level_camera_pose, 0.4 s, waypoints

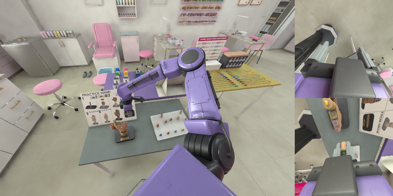R -119 550 401, 1 100 0, -22 0 98, 18. L -493 430 -191, 0 100 0, -75 0 66, 94. Head -42 45. Camera 800, 0 71 71, 100 0 0
R470637350501600500478500598018 L377608202500600500425500566094 E500500

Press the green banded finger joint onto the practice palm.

R454634343500600500477500597000 E504501
